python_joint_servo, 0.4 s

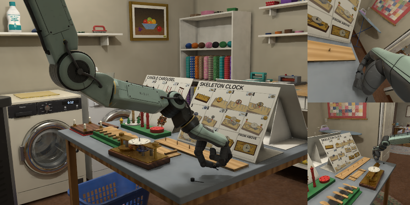R joints 28 10 64 -36 -46 58, 514 -321 23, 3 -7 -100, 39 -92 8, 0, tips 22 42 128, 25 67 131, 8 53 77, -13 50 68. Torso joints 841. Base. Camera -456 -642 415, 86 49 -16, 49 -87 -3
arm.servo_j([0.485, 0.178, 1.112, -0.631, -0.809, 1.016])
arm.gripper.move(0.000)
arm.move_thumb(0.022, 0.042, 0.128)
arm.move_index(0.025, 0.067, 0.131)
arm.move_middle(0.008, 0.053, 0.077)
arm.move_ring(-0.013, 0.050, 0.068)
torso.move(0.841)
base.move(0.000, 0.000, 0.000)

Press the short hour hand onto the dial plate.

arm.servo_j([0.485, 0.177, 1.122, -0.625, -0.816, 1.008])
arm.move_thumb(0.023, 0.047, 0.126)
arm.move_index(0.025, 0.062, 0.127)
arm.move_middle(0.008, 0.053, 0.076)
arm.move_ring(-0.013, 0.051, 0.067)
